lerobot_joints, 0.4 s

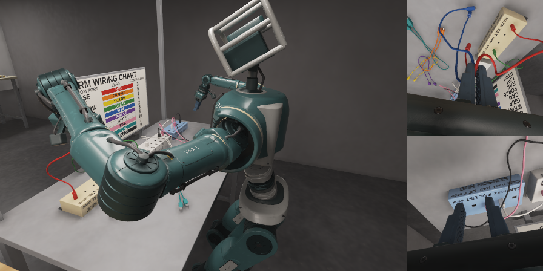R joints 63 88 -57 84 90 -76 -4, 446 -581 193, 34 0 -94, 0 100 0, 30. L joints 128 78 -105 105 119 -86 -51, 419 324 321, 20 -42 -89, 97 18 13, 4. Torso joints 403. Base. Camera -63 753 598, 30 -87 -39, -94 -33 3
{"right_j1.pos": 63.1, "right_j2.pos": 88.2, "right_j3.pos": -56.6, "right_j4.pos": 84.1, "right_j5.pos": 90.3, "right_j6.pos": -76.3, "right_j7.pos": -4.5, "right_grip.pos": 27, "left_j1.pos": 127.6, "left_j2.pos": 77.9, "left_j3.pos": -105.3, "left_j4.pos": 105.1, "left_j5.pos": 119.2, "left_j6.pos": -86.0, "left_j7.pos": -50.8, "left_grip.pos": 4, "t1.pos": 402.7, "forward.pos": 0.0, "left.pos": 0.0, "turn_left.pos": 0.0}

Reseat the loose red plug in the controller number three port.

{"right_j1.pos": 63.1, "right_j2.pos": 88.2, "right_j3.pos": -56.6, "right_j4.pos": 84.1, "right_j5.pos": 90.2, "right_j6.pos": -76.3, "right_j7.pos": -4.5, "right_grip.pos": 27, "left_j1.pos": 118.2, "left_j2.pos": 85.4, "left_j3.pos": -109.3, "left_j4.pos": 117.0, "left_j5.pos": 118.3, "left_j6.pos": -79.1, "left_j7.pos": -36.9, "left_grip.pos": 5, "t1.pos": 402.7, "forward.pos": 0.0, "left.pos": -0.1, "turn_left.pos": 0.0}
